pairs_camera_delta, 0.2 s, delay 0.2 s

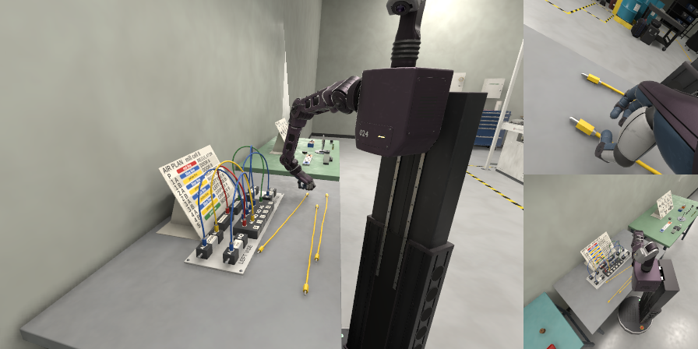R 229 82 1360, 6 87 49, 91 15 -38, 10, tips 14 24 91, 14 56 91, 5 37 62, -8 34 55, -18 33 50. Base. Camera 541, 2 -95 -31

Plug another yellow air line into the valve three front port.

position x=+3 y=+28 z=+16 rotation rx=-0.1 ry=-0.4 rz=-0.2 thumb thumb_x=+0 thumb_y=-1 thumb_z=+0 index index_x=+0 index_y=+0 index_z=+0 middle middle_x=+0 middle_y=+0 middle_z=+0 ring ring_x=+0 ring_y=-1 ring_z=+1 little little_x=+0 little_y=+0 little_z=-1 | base forward=+0 left=+0 turn_left=+0.0
